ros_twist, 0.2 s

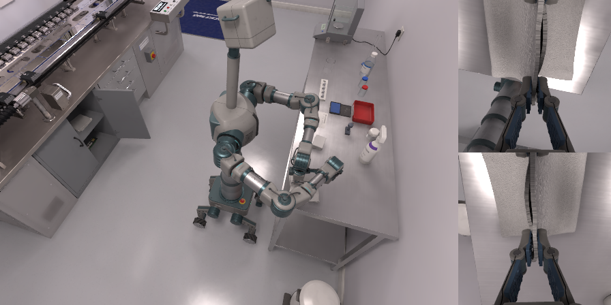R 504 -120 994, -10 7 -99, -15 99 9, 6. L 396 -135 993, 7 9 -99, 16 -98 -8, 6. Base. Camera 263 -900 2213, -17 56 -81, 95 30 0

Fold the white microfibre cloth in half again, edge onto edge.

right_twist: {linear: {x: 0.005, y: 0.088, z: 0.083}, angular: {x: 0.05, y: 0.01, z: 0.10}}
right_gripper: {position: 0.005}
left_twist: {linear: {x: 0.001, y: 0.075, z: 0.085}, angular: {x: 0.02, y: 0.00, z: 0.14}}
left_gripper: {position: 0.004}
cmd_vel: {linear: {x: 0.000, y: 0.000}, angular: {z: 0.00}}
